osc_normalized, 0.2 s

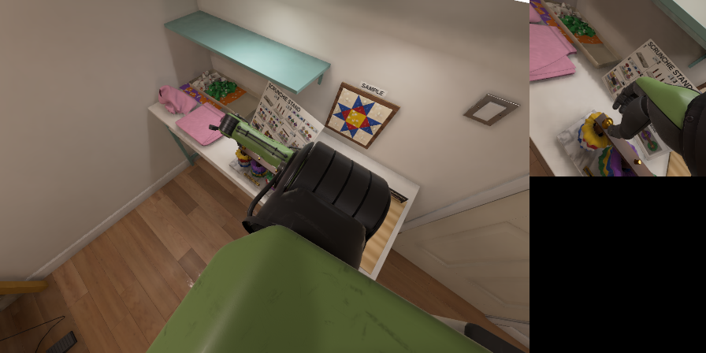R 472 -479 949, 1 2 -100, 23 -97 -2, 33, tips 15 23 124, 24 71 125, 6 71 125, -10 40 66. Base. Head -58 60. Camera 85 -57 1591, 26 -42 -87, -85 -53 0

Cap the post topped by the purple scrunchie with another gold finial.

[-0.040, -0.016, -0.005, -0.019, 0.036, 0.042, 0.31, 0.000, 0.000, 0.000, 0.000, 0.000, 0.000, 0.000, 0.000, 0.000, 0.000, 0.000, 0.000, 0.000, 0.000, 0.000, 0.000, 0.000]
